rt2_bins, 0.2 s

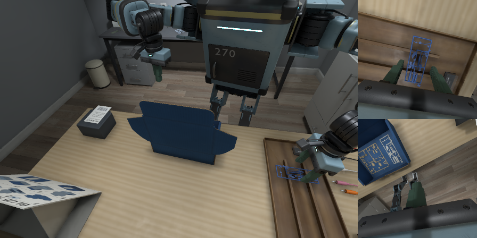R 378 -238 232, 0 0 -100, 0 -100 0, 0. L 440 344 57, 4 -15 -99, -97 -25 0, 63. Base. Camera 877 153 602, -61 -38 -70, -48 88 -7

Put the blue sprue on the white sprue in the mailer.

0 128 128 128 128 128 128 254 129 127 115 128 128 128 108 128 128 128
